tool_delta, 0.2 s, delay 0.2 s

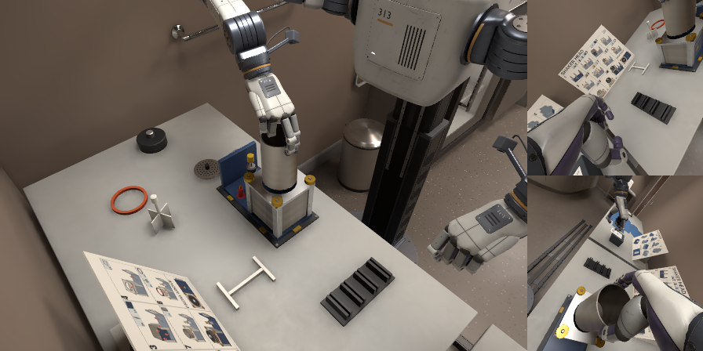R 16 523 632, 0 100 -1, 50 -1 -87, 77, tips 15 2 124, 24 94 126, 7 95 125, -10 42 56, -22 41 51. L 315 580 358, 0 100 0, 97 0 25, 20, tips 17 -23 106, 17 -72 108, 6 -44 74, -10 -40 66, -22 -39 59. Base. Camera 1678, -2 71 70, 100 3 0

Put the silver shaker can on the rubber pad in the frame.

R500499532500500500486t501519500i499491501m500491500r500500501l500500500 L500500500500500500499t500500501i500500500m500501500r500500500l500500500 B500500500
